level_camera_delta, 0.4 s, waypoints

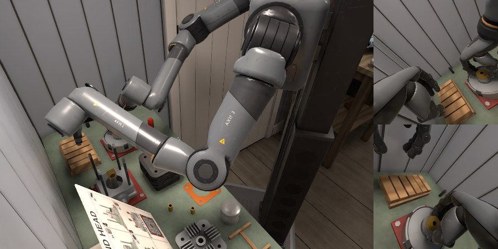R -262 667 734, 0 100 0, -87 0 50, 31, tips 14 21 124, 26 70 125, 6 68 125, -14 42 56. L -354 584 613, -9 99 14, 56 17 -81, 30, tips 17 -24 123, 26 -70 125, 6 -70 124, -13 -40 67. Base. Camera 743, -1 66 75, 100 2 0

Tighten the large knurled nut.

R500500499500499500515t502494500i501509500m500509500r500499505 L500500500500500500499t500500500i500500500m500500500r500500500 B500500500
